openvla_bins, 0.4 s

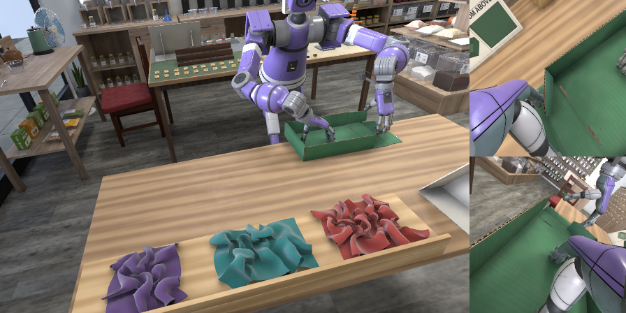R 338 -66 1186, 11 82 56, 97 -20 11, 96, tips 16 -11 123, 21 106 124, 4 107 126, -12 107 121. L 572 -150 1186, -2 51 86, -21 -84 49, 96, tips 15 13 123, 21 -107 124, 4 -106 126, -13 -107 122. Base. Camera 658, -7 -82 -57

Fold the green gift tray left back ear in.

128 128 128 128 128 128 255 128 128 128 128 128 128 127 128 127 128 128 128 94 129 132 128 128 128 255 128 128 128 128 128 128 128 128 128 128 128 128 128 128 128
